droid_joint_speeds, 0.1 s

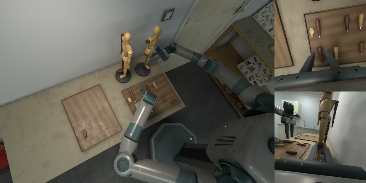R joints 53 33 -55 46 -25 68 -104, 778 -194 129, 27 96 0, 96 -27 0, 22. L joints 68 32 -76 109 -110 96 54, 568 125 74, 5 -1 -100, -33 -94 -1, 48. Torso joints 739. Base. Camera 530 405 1028, 14 -35 -93, -73 -66 14

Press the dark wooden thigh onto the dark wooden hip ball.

[0.00, -0.01, 0.01, -0.03, 0.00, 0.02, -0.01, 1.00, 0.00, 0.00, 0.00, 0.00, 0.00, 0.00, 0.00, 0.62, 0.000, 0.000, 0.000, 0.00]
